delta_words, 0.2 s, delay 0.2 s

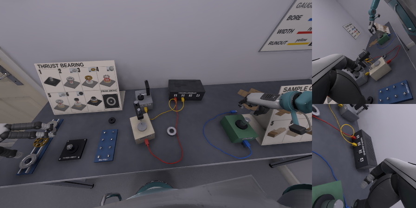R 415 373 293, 25 94 23, -62 -3 78, 17, tips 15 24 124, 15 70 125, 7 43 74. L -373 322 119, 30 94 17, -82 34 -45, 96, tips 15 12 123, 21 -106 124, 4 -106 125. Base. Camera 540, 0 75 66, 100 0 0

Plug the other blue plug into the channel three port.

R right 28 down 13 away 60 tipaway 1 cw 18 tipright 1 close 1t500500500i500499500m500500500 L right 0 B500500500
